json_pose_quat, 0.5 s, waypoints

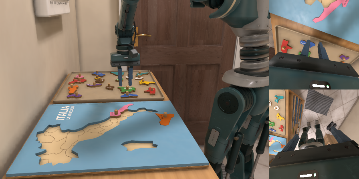R 332 -120 386, 0 0 -100, 0 -100 0, 110. L 259 449 85, 0 0 -100, 42 91 0, 27. Base. Camera -531 973 375, 77 -55 -32, -59 -81 0
{"right": {"position": [0.332, -0.120, 0.386], "rotation": [0.000, -1.000, 0.000, 0.000], "gripper": 0.110}, "left": {"position": [0.259, 0.449, 0.085], "rotation": [0.002, -0.214, -0.977, 0.000], "gripper": 0.027}, "base": [0.000, 0.000, 0.000]}

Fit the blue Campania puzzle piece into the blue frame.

{"left": {"position": [0.292, 0.417, 0.062], "rotation": [0.001, -0.257, -0.966, 0.000]}}
